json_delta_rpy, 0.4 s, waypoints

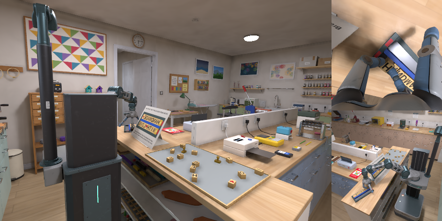R 472 -512 50, 0 0 -100, 91 -42 0, 21, tips 0 -19 158, 118 0 143, 0 21 157, -118 0 143. Base. Camera -967 190 417, 79 -61 -13, -61 -79 3

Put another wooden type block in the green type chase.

{"arm": {"position": {"x": -14.1, "y": 7.0, "z": -1.2}, "rotation": {"roll": 0.3, "pitch": 0.2, "yaw": 0.5}, "grip": 0.04, "thumb": {"thumb_x": 0.0, "thumb_y": 2.3, "thumb_z": -1.0}, "index": {"index_x": 0.0, "index_y": 0.0, "index_z": 0.2}, "middle": {"middle_x": 0.0, "middle_y": -4.6, "middle_z": -1.9}, "ring": {"ring_x": 0.0, "ring_y": 0.0, "ring_z": 0.2}}}
